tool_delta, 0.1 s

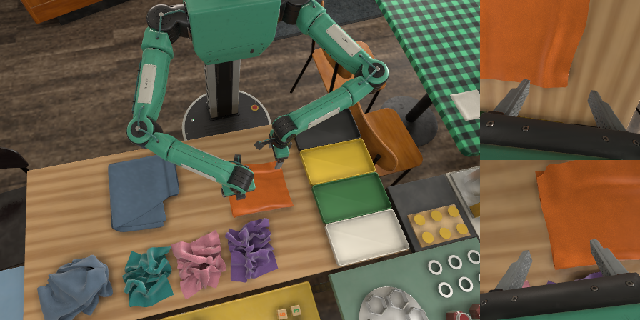R 27 1188 400, -4 99 14, 97 0 24, 88. L 179 1188 552, -4 100 -4, -19 3 98, 88. Base. Camera 1293, 3 91 41, 100 -3 0

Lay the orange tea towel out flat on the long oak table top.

R489507498500502500500 L507502500502502482500 B500500500
